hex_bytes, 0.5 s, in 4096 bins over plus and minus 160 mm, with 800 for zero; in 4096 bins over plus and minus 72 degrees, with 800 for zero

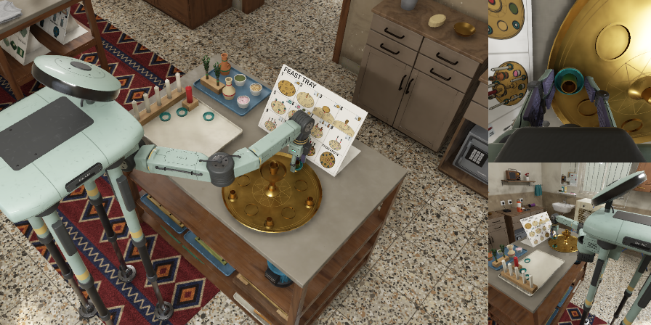R 224 1542 1250, 1 100 1, -54 1 -84, 54. Base. Camera 2377, 0 78 63, 100 -1 0

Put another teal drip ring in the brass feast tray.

7F87FF7587EC7FE800804800800800
